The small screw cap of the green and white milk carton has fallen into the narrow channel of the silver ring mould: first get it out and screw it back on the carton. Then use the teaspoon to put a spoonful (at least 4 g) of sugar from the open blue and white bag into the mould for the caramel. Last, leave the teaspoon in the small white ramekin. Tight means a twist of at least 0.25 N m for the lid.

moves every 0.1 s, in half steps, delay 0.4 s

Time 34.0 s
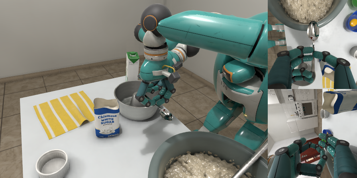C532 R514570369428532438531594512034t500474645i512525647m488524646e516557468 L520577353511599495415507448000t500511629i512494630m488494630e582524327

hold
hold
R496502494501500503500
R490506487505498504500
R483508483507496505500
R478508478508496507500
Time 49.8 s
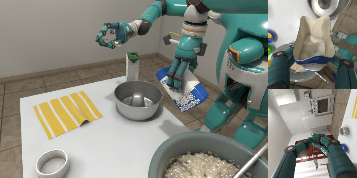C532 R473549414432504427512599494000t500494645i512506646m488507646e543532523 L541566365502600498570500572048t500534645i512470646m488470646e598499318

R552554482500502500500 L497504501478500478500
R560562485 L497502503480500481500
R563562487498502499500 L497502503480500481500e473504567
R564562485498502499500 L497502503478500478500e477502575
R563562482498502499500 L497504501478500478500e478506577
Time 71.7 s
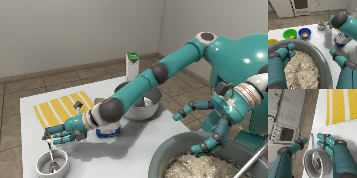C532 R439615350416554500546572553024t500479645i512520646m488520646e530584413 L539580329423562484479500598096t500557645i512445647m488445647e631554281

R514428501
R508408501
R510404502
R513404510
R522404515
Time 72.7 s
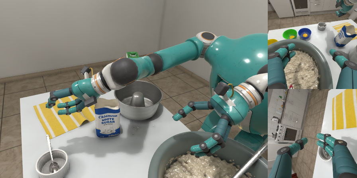C532 R449580353416554499545572553024t500479645i512520646m488520647e524575419 L539580329423562484479500598096t500557645i512445647m488445647e631554281

hold
hold
R500500500 L500500500
hold
hold
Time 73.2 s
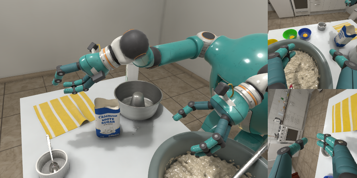C532 R454567357416554500546572553024t500479645i512520646m488520647e522569422 L539580329423562484479500598096t500557645i512445647m488445647e631554281

hold
hold
hold
hold
hold
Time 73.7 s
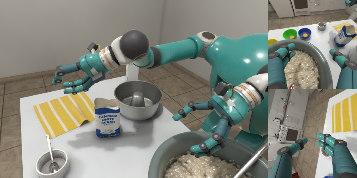C532 R454567357416554500546572553024t500479645i512520646m488520647e522569421 L539580329423562484479500598096t500557645i512445647m488445647e631554281

hold
hold
hold
hold
hold
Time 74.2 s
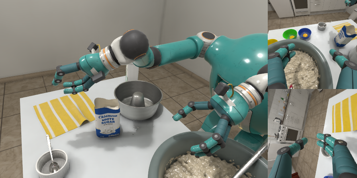C532 R454567357416554500546572553024t500479645i512520646m488520647e522569421 L539580329423562484479500598096t500557645i512445647m488445647e631554281

done
